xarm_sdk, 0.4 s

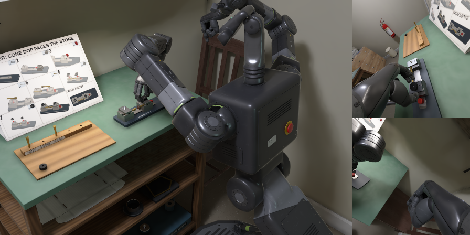R 432 -235 254, 0 0 -100, 100 0 0, 0, tips 22 44 80, 18 48 125, 6 44 75, -10 40 66, -22 38 59. L 500 66 74, 0 0 -100, 23 -97 0, 35, tips 15 -22 124, 23 -72 126, 6 -72 125, -10 -40 66, -22 -39 59. Camera -457 898 810, 57 -61 -55, -72 -69 2
right.set_servo_cartesian([431.7, -235.2, 253.6, -180.0, 0.3, 90.0])
right.set_gripper_position(0)
right.move_thumb(21.6, 44.0, 80.3)
right.move_index(17.7, 47.8, 124.6)
right.move_middle(6.2, 43.8, 74.6)
right.move_ring(-10.2, 39.9, 66.0)
right.move_little(-22.4, 38.3, 59.3)
left.set_servo_cartesian([499.9, 65.9, 73.5, -179.8, -0.1, 13.2])
left.set_gripper_position(312)
left.move_thumb(15.0, -21.7, 124.3)
left.move_index(23.5, -72.2, 125.6)
left.move_middle(6.0, -71.6, 125.4)
left.move_ring(-9.9, -40.1, 65.8)
left.move_little(-21.6, -38.5, 59.2)

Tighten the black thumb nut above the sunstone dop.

right.set_servo_cartesian([431.3, -235.4, 253.6, -180.0, 0.3, 90.0])
right.move_thumb(21.4, 44.1, 80.7)
right.move_index(17.2, 48.4, 124.4)
right.move_middle(6.4, 43.3, 75.0)
right.move_ring(-10.2, 39.9, 66.7)
right.move_little(-22.4, 38.4, 59.2)
left.set_servo_cartesian([499.8, 65.5, 73.5, -179.9, -0.1, 12.8])
left.set_gripper_position(220)
left.move_thumb(15.0, -26.7, 124.3)
left.move_index(23.5, -66.2, 125.6)
left.move_middle(6.0, -66.7, 125.4)
left.move_ring(-9.9, -40.0, 65.8)
left.move_little(-20.5, -38.4, 59.3)
